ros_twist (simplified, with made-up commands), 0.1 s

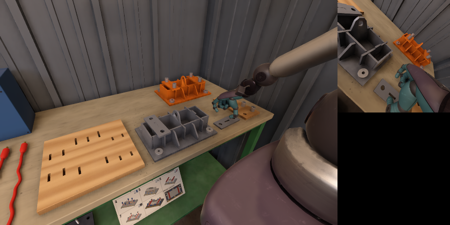R 431 -228 36, -5 0 -100, 98 18 -5, 36, tips 15 12 112, 15 82 113, 6 43 74, -10 40 66, -22 39 59. Base. Camera 60 273 434, 71 -42 -56, -50 -87 1

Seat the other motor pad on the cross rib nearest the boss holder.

twist: {linear: {x: -0.009, y: -0.047, z: -0.074}, angular: {x: -0.01, y: -0.02, z: -0.23}}
gripper: {position: 0.036}
thumb: {thumb_x: 0.000, thumb_y: 0.000, thumb_z: 0.000}
index: {index_x: 0.000, index_y: 0.000, index_z: 0.000}
middle: {middle_x: 0.000, middle_y: 0.000, middle_z: 0.000}
ring: {ring_x: 0.000, ring_y: 0.000, ring_z: 0.000}
little: {little_x: 0.000, little_y: 0.000, little_z: 0.000}
cmd_vel: {linear: {x: 0.000, y: 0.000}, angular: {z: 0.00}}
